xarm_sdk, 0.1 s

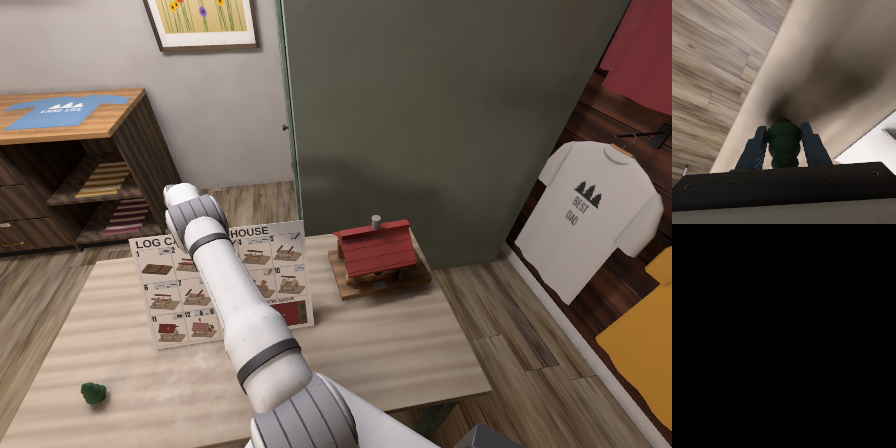R 745 -256 29, 6 24 -97, -97 25 0, 40. Base. Head -59 42. Camera -33 78 793, 38 -64 -67, -86 -51 0
arm.set_servo_cartesian([745.2, -256.3, 29.1, -179.8, 14.2, -104.2])
arm.set_gripper_position(307)
base.move(0.0, 0.0, 0.0)
head.move(-59.3, 42.1)

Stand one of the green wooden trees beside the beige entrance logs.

arm.set_servo_cartesian([723.7, -270.8, 52.5, -179.8, 14.2, -104.4])
arm.set_gripper_position(234)
base.move(-0.2, 0.0, 0.0)
